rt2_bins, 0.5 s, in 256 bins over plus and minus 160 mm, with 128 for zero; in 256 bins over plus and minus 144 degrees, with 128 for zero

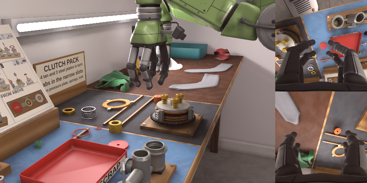R 456 -338 140, 0 0 -100, -12 99 0, 126, tips 18 -74 147, 18 74 147, -18 74 147, -18 -74 147. L 403 157 206, 0 1 -100, 37 93 1, 33, tips 18 26 147, 18 -24 146, -18 -24 146, -18 23 146. Base. Camera 247 833 391, 25 -92 -29, -96 -26 -1

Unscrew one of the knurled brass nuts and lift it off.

0 128 128 128 128 128 128 0 128 128 128 128 128 128 128 128 128 128 128 128 110 66 117 128 128 79 186 128 128 128 128 128 128 128 128 128 128 128 128 128 128 128
